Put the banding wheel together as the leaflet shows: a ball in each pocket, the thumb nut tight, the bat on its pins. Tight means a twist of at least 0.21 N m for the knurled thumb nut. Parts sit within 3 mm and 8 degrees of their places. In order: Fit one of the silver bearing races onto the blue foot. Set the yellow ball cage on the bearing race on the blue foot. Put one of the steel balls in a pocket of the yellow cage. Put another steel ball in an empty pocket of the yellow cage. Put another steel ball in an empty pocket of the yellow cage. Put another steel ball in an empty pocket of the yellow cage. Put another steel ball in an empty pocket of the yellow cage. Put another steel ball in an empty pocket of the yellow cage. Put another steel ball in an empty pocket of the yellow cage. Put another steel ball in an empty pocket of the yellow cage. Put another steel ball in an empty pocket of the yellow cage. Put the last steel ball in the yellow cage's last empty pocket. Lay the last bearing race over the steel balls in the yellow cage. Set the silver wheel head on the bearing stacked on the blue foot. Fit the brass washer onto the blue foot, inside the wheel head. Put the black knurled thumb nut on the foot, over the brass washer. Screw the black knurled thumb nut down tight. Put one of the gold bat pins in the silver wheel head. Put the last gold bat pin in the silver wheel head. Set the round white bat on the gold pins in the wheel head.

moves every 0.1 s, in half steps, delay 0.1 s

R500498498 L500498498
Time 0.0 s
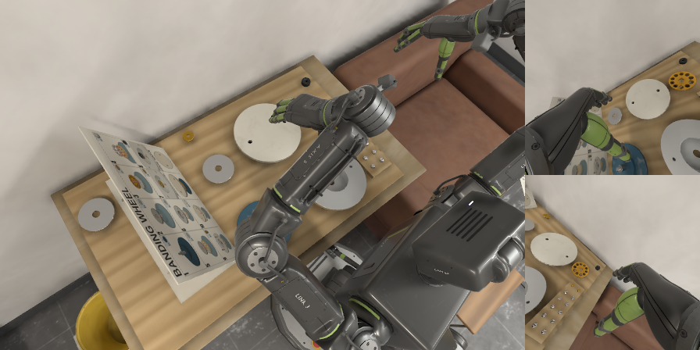C566 R609641385500600499430501572096t515488623i521606624m504606625r487607622l472604602e685634347 L537652340499600499570500428096t515512623i521394624m504394625r487393622l472396602e512644272

L492496492
L479494481502500501500e488488470
L456488464505500503500e475478436
L432480443508502506500e466476408
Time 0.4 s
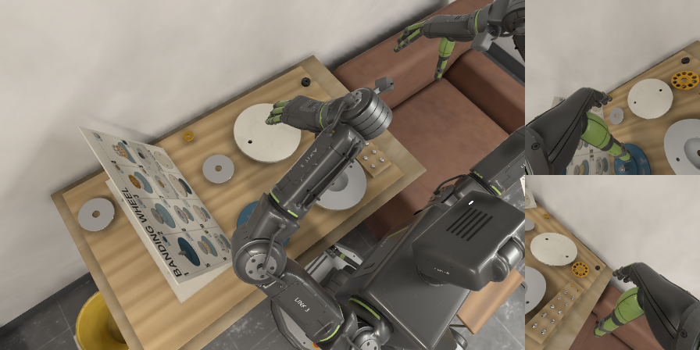C566 R609641385500600499430501572096t515488623i521606624m504606625r487607622l472604602e685635347 L530650335497600502569503428096t515512623i521394624m504394625r487393622l472396602e509642265

L413474427508502508500e464476383
L403472422508502508500e470482376
L401472420510502506500e471502386
L398474419510502508500e469524403
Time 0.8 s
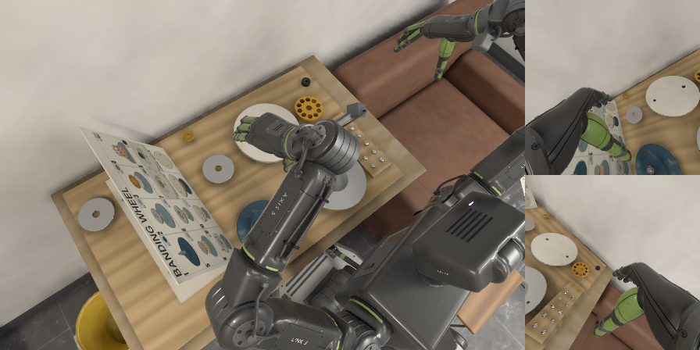C566 R609641384500600499430501572096t515488623i521606624m504606625r487607622l472604602e685634347 L508645318492599509568512427096t515512623i521394624m504394625r487393622l472396602e501639239

L398476419508502508500e470536415
L400478416508502508500e475540420
L402482416508502506500e481540424
L401486414505502505500e486540431
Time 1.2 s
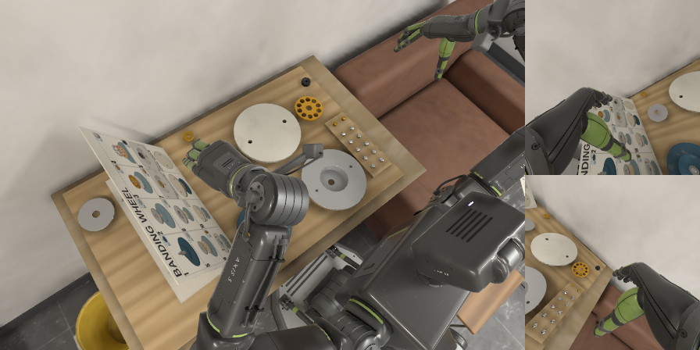C566 R609641385500600499430501572096t515488623i521606624m504606625r487607622l472604602e685635348 L489641302487598514566519427096t515512623i521394624m504394625r487393622l472396602e496647221

L403488411e493536440
L405490411500502502500e495532450
L405492411e499528455
L407496410500504500500e501524463
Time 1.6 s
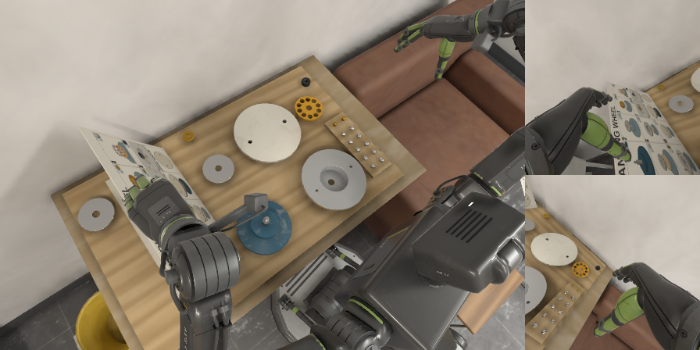C566 R608641384500600499430501572096t515488623i521606624m504606625r487607622l472604602e685635347 L467639283486598516564521426096t515512623i521394624m504394625r487393622l472396602e494655209

L409502410e500522469
L408508408500502500500e501520473
L416528416498502500500e499522473
L430552427493502498500e501530471
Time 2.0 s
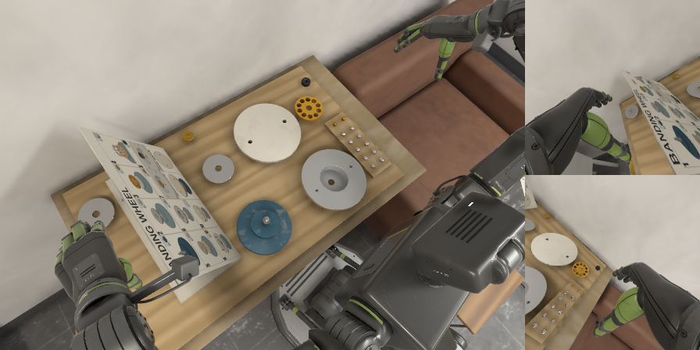C566 R608641384500600499430501572096t515488623i521606624m504606625r487607622l472604602e685635347 L447642263488598516563520425096t515512623i521394624m504394625r487393622l472396602e494660203

L449574445490502494500
L465590461487500491500
L479596476485500489500
L490596486485500489500
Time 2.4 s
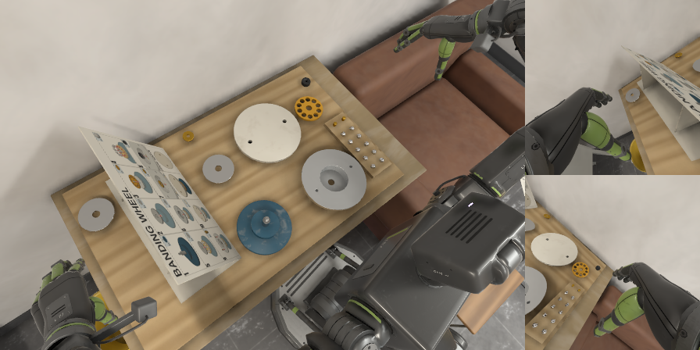C566 R608641384501600499430501572096t515488623i521606624m504606625r487607622l472604602e685635347 L439661253495600507563509423096t515512623i521394624m504394625r487393622l472396602e494669197

L496580491487500491500
L497556495492500492500
L500528498
L500508502498500499500
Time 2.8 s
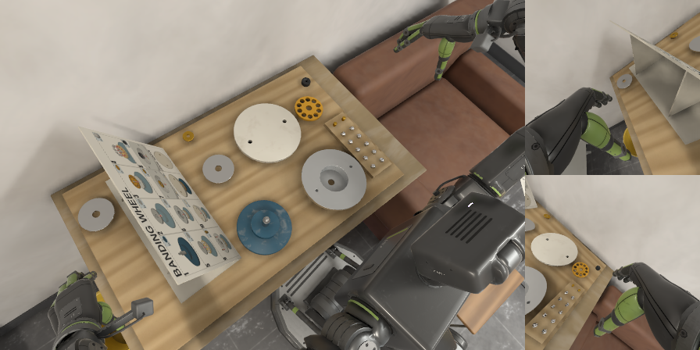C566 R608641384501600499430501572096t515488623i521606624m504606625r487607622l472604602e685635347 L438674251500600501563500422096t515512623i521394624m504394625r487393622l472396602e495674194

hold
hold
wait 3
L502496501
hold
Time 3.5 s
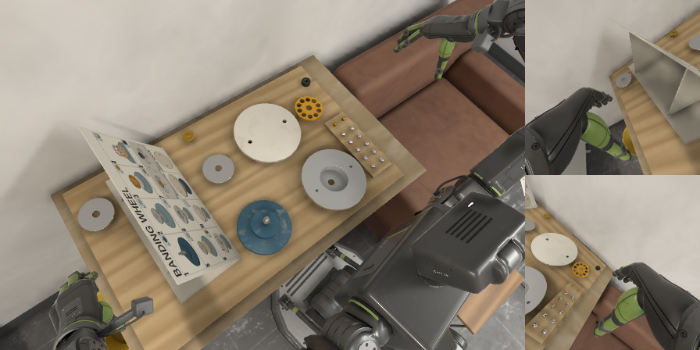C566 R608641384501600499430501572096t515488623i521606624m504606625r487607622l472604602e685635347 L438674251500600500563500422096t515512623i521394624m504394625r487393622l472396602e494674194

hold
L500498502
hold
R500502500497500503500
R502504500494502508500
R504506499491502513500
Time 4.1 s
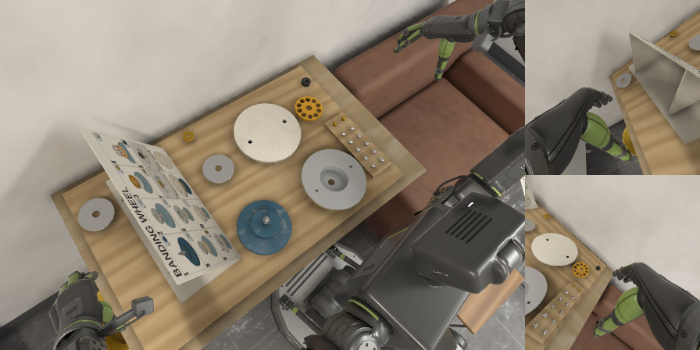C566 R608641384498600497431501572096t515488623i521606624m504606625r487607622l472604602e686636348 L438674251500600500563500422096t515512623i521394624m504394625r487393622l472396602e494673194

R503508497486502518500e521518501
R502510493481504523500e525522500
R500512492476504527500e528532505
R497512488471504530500e529540509
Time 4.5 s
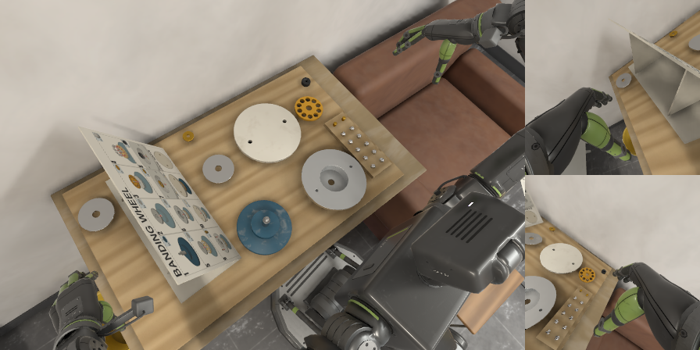C566 R608643382484598486432499574096t515488623i521606624m504606625r487607622l472604602e691641349 L438674251500600500563500422096t515512623i521394624m504394625r487393622l472396602e494673194

R496510485466504536500e530548513
R493510481459504540500e531556515
R490506478453502541500e529562517
R487500472445498543500e524568521
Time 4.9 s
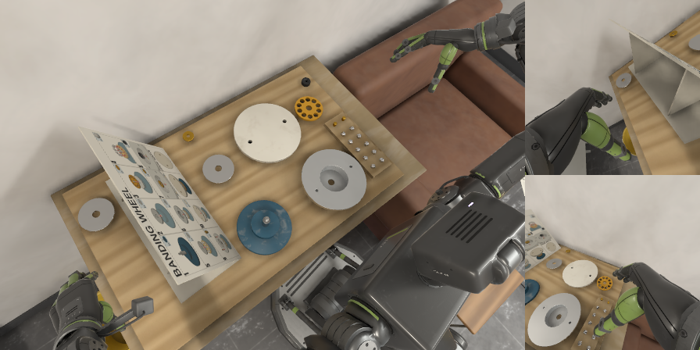C566 R605645377457582461435502576096t515488623i521606624m504606625r487607622l472604602e698653352 L438674251500600500563500422096t515512623i521394624m504394625r487393622l472396602e494673194

R483494467439496545500e519574524
R480486464433492544500e511578528
R480476462424488542500e502580532
R480466462415482540500e491584537
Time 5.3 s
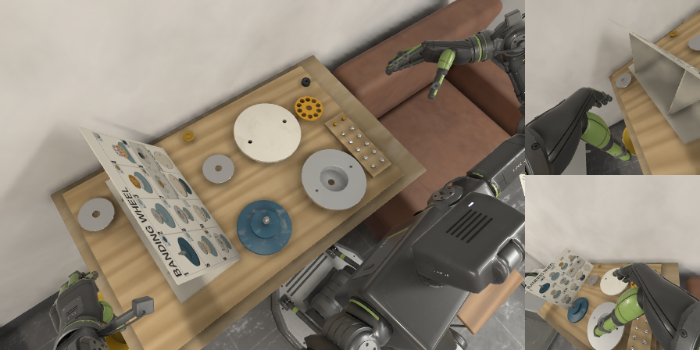C566 R601641368439536429429515569096t515488623i521606624m504606625r487607622l472604602e701670358 L438674251500600500563500422096t515512623i521394624m504394625r487393622l472396602e494673194

R480454464406476537500e479588545
R480444472394470529500e464586546
R478438487384462522500e452576547 Le502500500
R475438506377456511500e444564546
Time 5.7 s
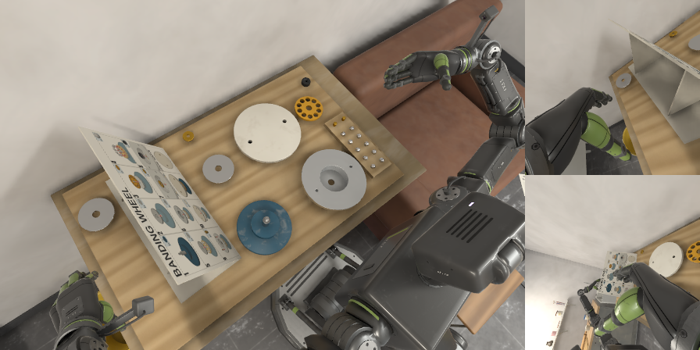C566 R597627361454460420412535533096t515488623i521606624m504606625r487607622l472604602e693688368 L438674251500600500563500422096t515512623i521394624m504394625r487393622l472396602e494673194

R466444521380452498500e441548542
R456458536381448487500e441534536
R445474541383444481500
R432490542386440474500
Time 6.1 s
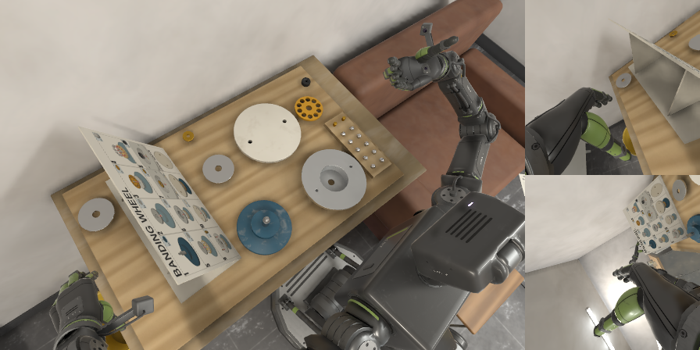C566 R589614368473408473415536462096t515488623i521606624m504606625r487607622l472604602e680697376 L438674251500600500563500422096t515512623i521394624m504394625r487393622l472396602e495673194

R418504536386436467500
R407518522389434463500
R399534508394434459500
R390546491395436453500
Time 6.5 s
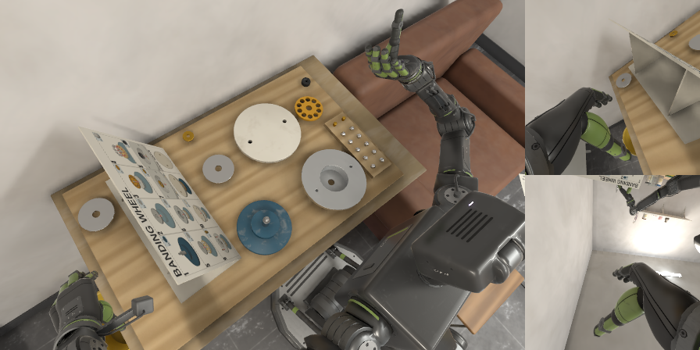C566 R565619377442427536458489410096t515488623i521606624m504606625r487607622l472604602e665699382 L438674251500600500563500422096t515512623i521394624m504394625r487393622l472396602e495673194

R390558473396440448500
R391568456399444445500
R398578442404452440500e435478513
R408588433409462435500e440464509
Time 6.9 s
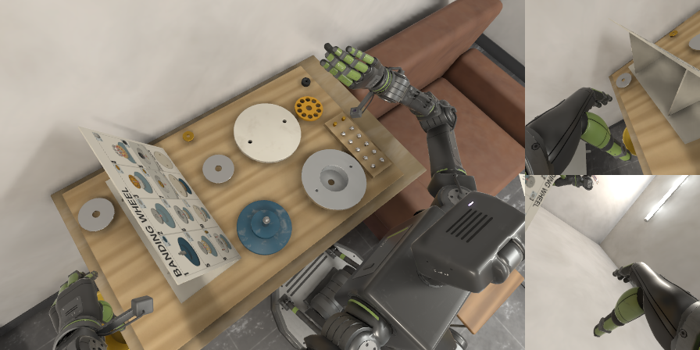C566 R539636368407493536477434429096t515488623i521606624m504606625r487607622l472604602e650696386 L438674251500600500563500422096t515512623i521394624m504394625r487393622l472396602e495673194

R424594431416474431500e444462506
R445594438429486432500e449464503
R464592447442496434500e453466502
R481584459453506438500e462464497
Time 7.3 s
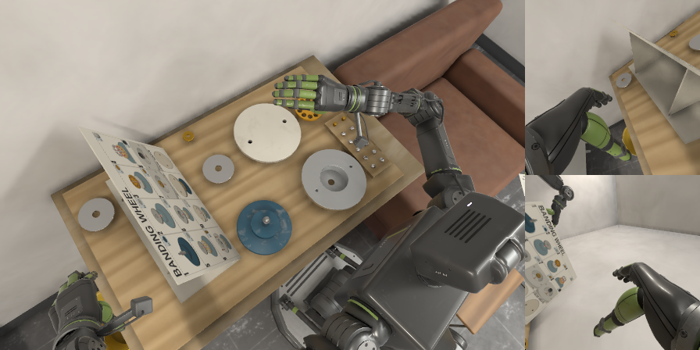C566 R526658354414549513450422463096t515488623i521606624m504606625r487607622l472604602e638688386 L438674251500600500563500422096t515512623i521394624m504394625r487393622l472396602e495673194

R493578467462512440500e464464497
R504572474469516444500e468468496
R513564480477518450500e474468494
R519558485484518453500e476470494
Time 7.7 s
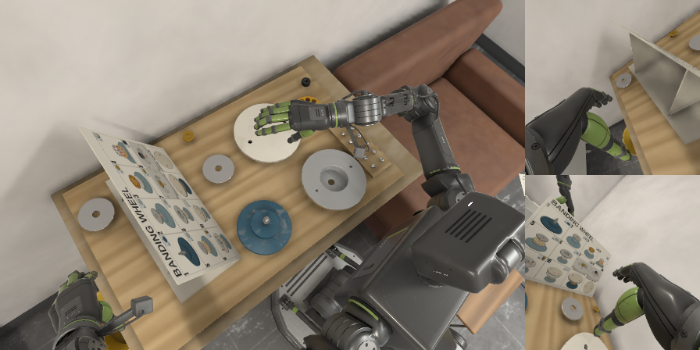C566 R526677346445583501417445489096t515488623i521606624m504606625r487607622l472604602e631681385 L438674251500600500563500422096t515512623i521394624m504394625r487393622l472396602e495673194

R524548488487520458500e478470493
R527542493490520461500
R530536494493520465500
R528530497496518468500
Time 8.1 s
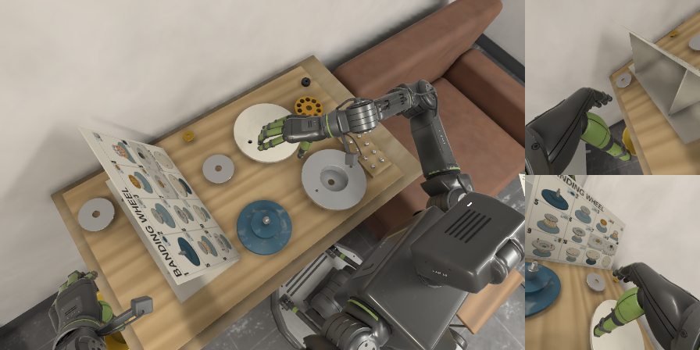C566 R532688344474597499404474507096t515488623i521606624m504606625r487607622l472604602e626675384 L438674251500600500563500422096t515512623i521394624m504394625r487393622l472396602e494673194

R526524497499516473500
R525518500500516477500
R522512498499514482500
R518510499500510485500
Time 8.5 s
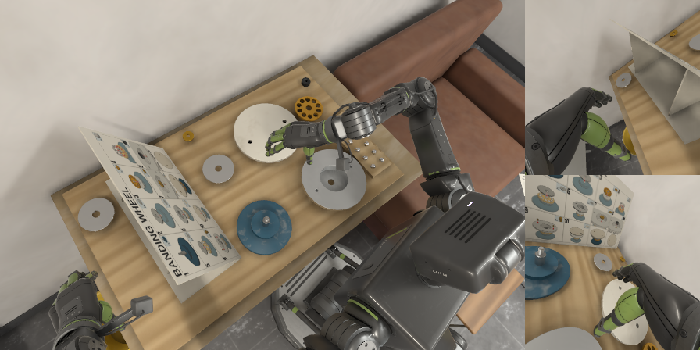C566 R538694344493600499402493520096t515488623i521606624m504606625r487607622l472604602e623671383 L438674251500600500563500422096t515512623i521394624m504394625r487393622l472396602e494673194

R515506500501506489500
R510502499500504494500
hold
hold
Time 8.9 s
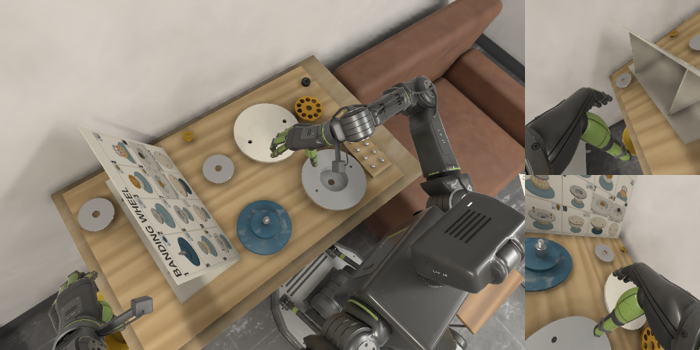C566 R540695343500600500403500525096t515488623i521606624m504606625r487607622l472604602e623670382 L438674251500600500563500422096t515512623i521394624m504394625r487393622l472396602e494673194

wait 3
R504496501
hold
hold
R502498500
R489502499
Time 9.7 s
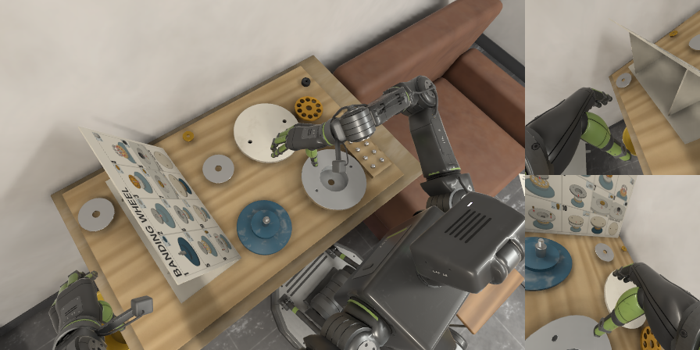C566 R541695344500600500403500525096t515488623i521606624m504606625r487607622l472604602e623670382 L438674251500600500563500422096t515512623i521394624m504394625r487393622l472396602e494673194

R471506499
R442514500
R416520501
R397524500
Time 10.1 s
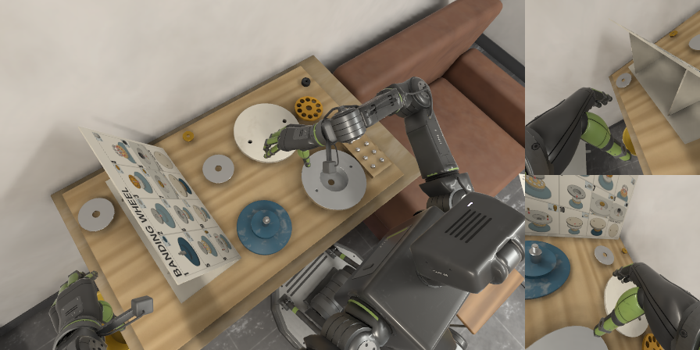C566 R531698344501600500403501524096t515488623i521606624m504606625r487607622l472604602e613671379 L438674251500600500563500422096t515512623i521394624m504394625r487393622l472396602e495673194

R386526500
R382526499e413508450
R385526501e417504443
R393524501
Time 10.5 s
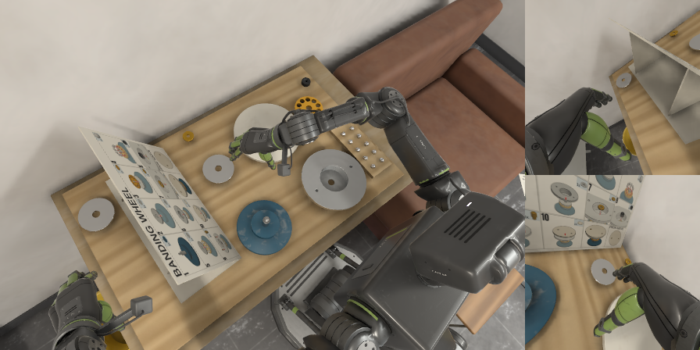C566 R505704344501600500403501524096t515488623i521606624m504606625r487607622l472604602e594673369 L437674251500600500563500422096t515512623i521394624m504394625r487393622l472396602e495673194

R407522499
R434516501
R461508500e471498466
R484502500e483494482
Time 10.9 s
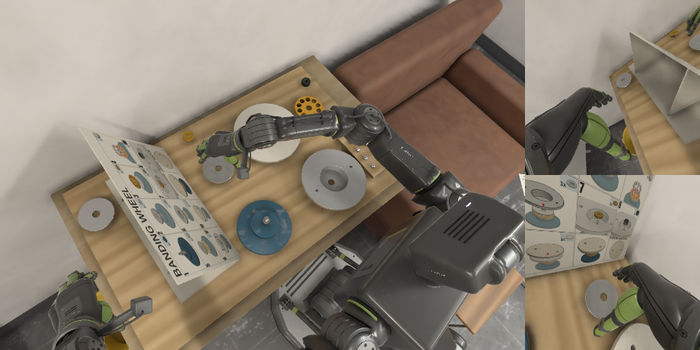C566 R487708344501600500403501524096t515488623i521606624m504606625r487607622l472604602e582674358 L437674251500600500563500422096t515512623i521394624m504394625r487393622l472396602e494673194

Re494496493
R502498501
hold
hold
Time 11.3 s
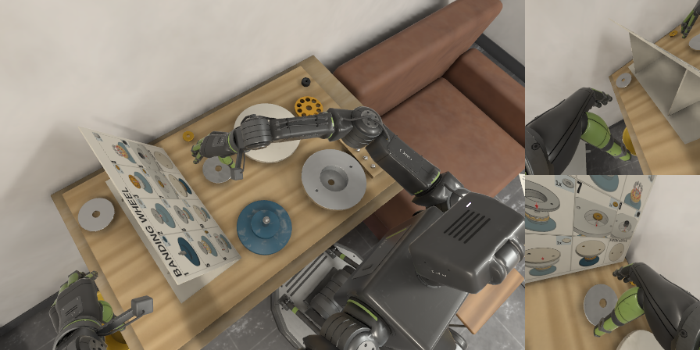C566 R485709344500600500403500525096t515488623i521606624m504606625r487607622l472604602e582674357 L438674251500600500563500422096t515512623i521394624m504394625r487393622l472396602e494673194

hold
R504508501
R505520505
R507532511
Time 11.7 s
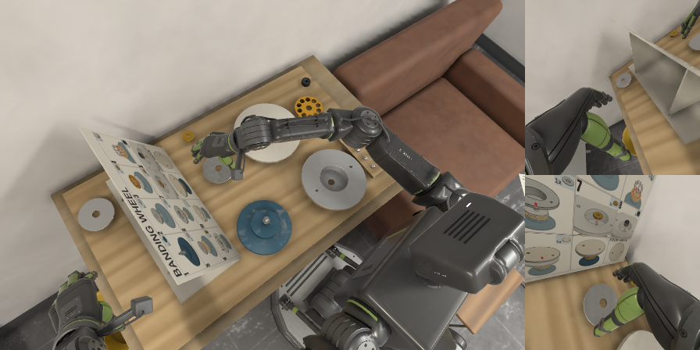C566 R485711344500600500403500524096t515488623i521606624m504606625r487607622l472604602e582675358 L438674251500600500563500422096t515512623i521394624m504394625r487393622l472396602e494673194

R507540511
R506536509
R503530505
R502522501
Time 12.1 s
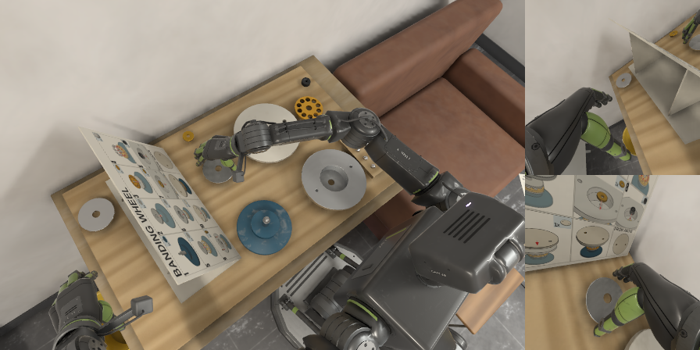C566 R486719346500600500403500525096t515488623i521606624m504606625r487607622l472604602e583680360 L438674251500600500563500422096t515512623i521394624m504394625r487393622l472396602e494673194

R504518499
R504510499
R502504500
hold
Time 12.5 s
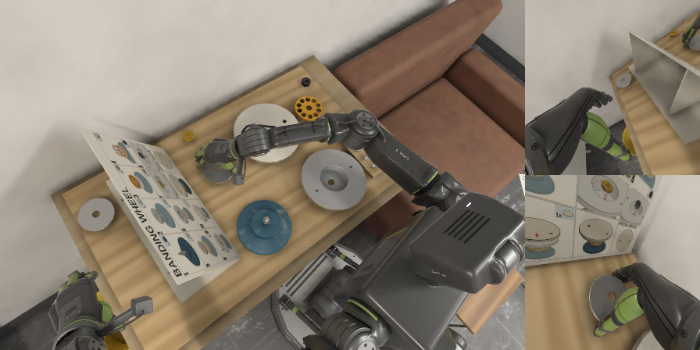C566 R486722346500600500403500525096t515488623i521606624m504606625r487607622l472604602e584682361 L438674251500600500563500422096t515512623i521394624m504394625r487393622l472396602e494673194

hold
Ri500495501m500495500r500495500l500497502
hold
Ri500493501m500495500r500495500l500497502
Ri500494500m500495500r500495500l500496502
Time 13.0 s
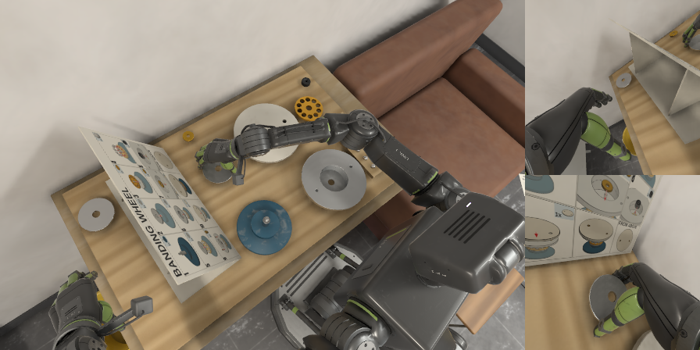C566 R486722346500600500403500525096t515487623i521598625m504600625r488600622l472600605e584682361 L438674251500600500563500422096t515512623i521394624m504394625r487393622l472396602e494673194

Ri500495500m500495500r500495500
Ri500501500m500495500r500495500l500497501
Rm500495500r500495500
Rm500495500r500495500
Rt500504501i500497500m500499500l500496502
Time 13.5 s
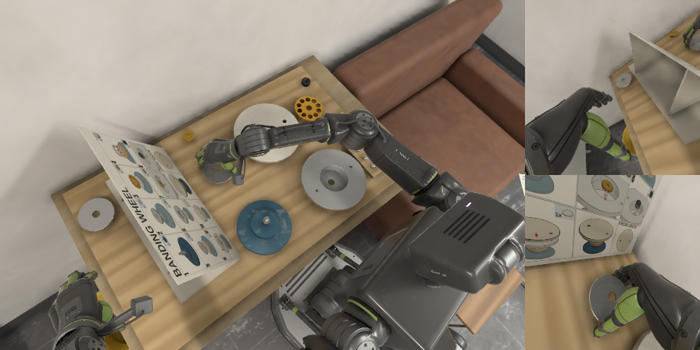C566 R486722346500600500403500525095t515487623i521599625m504596625r488593622l472597606e583682361 L438674251500600500563500422096t515512623i521394624m504394625r487393622l472396602e494673194

Rt500512503i500493501m500498500
Rt500520504i500490501m500495500
Rt500521504i500489501m500494500
R502488501t500522504i499486501m500490500r500497500l501498501
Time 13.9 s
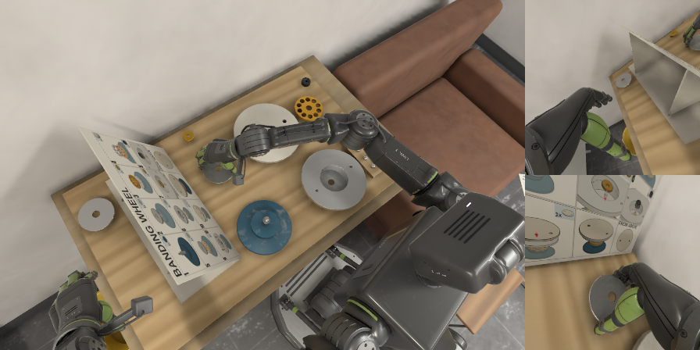C566 R486722346500600500403500525090t515491624i521597625m504596625r488592622l472593608e584682361 L438674251500600500563500422096t515512623i521394624m504394625r487393622l472396602e494673194

R502472500l501497501
R503446497r500496500
R510424491e498456490
R527412470e507448496
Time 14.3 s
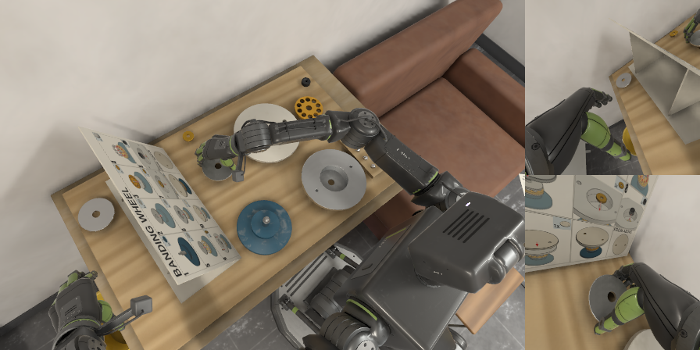C566 R486713345500600500403500525090t515490624i521596625m504594625r487591621l473590609e584676360 L437674251501600500563499422096t515512623i521394624m504394625r487393622l472396602e495673194

R546416447e515448502
R565438423500502500500
R575462413
R577472406
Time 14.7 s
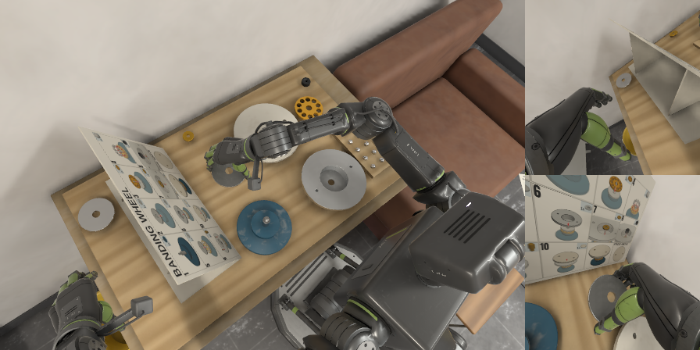C566 R499700330500600500403499525089t515491624i521596625m504594625r487591621l473590609e588667362 L438674251500600500563500422096t515512623i521394624m504394625r487393622l472396602e495673194

R577472406
R577474406498502499500e503464487
R574476411
R562490426500502498500
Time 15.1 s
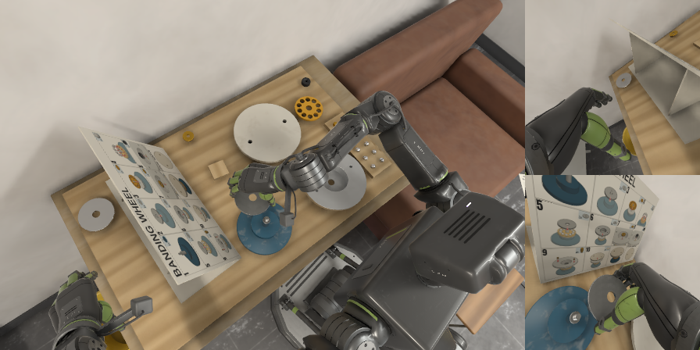C566 R515694309500600500404500526089t515491624i521596625m504594625r487590621l473590609e590660360 L438674251500600500563500422096t515512623i521394624m504394625r487393622l472396602e494673194

R546508447
R525518471
R510520489
R504512499
